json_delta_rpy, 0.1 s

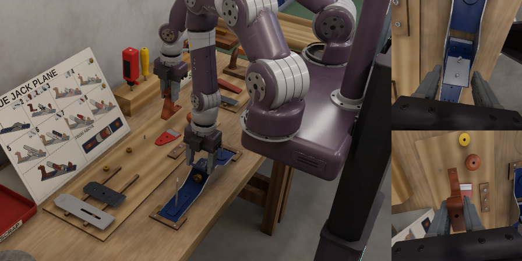R 491 -84 995, 1 0 -100, -100 1 -1, 27. L 281 77 924, 0 1 -100, -100 0 0, 58. Base. Camera -217 1038 1836, 38 -71 -59, -86 -51 5

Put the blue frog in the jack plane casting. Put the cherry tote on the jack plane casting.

{"right": {"position": {"x": -15.2, "y": 21.3, "z": 5.1}, "rotation": {"roll": 0.2, "pitch": -0.2, "yaw": 0.2}, "grip": 0.23}, "left": {"position": {"x": 0.9, "y": 6.7, "z": 12.7}, "rotation": {"roll": 0.1, "pitch": 0.0, "yaw": -1.9}}}
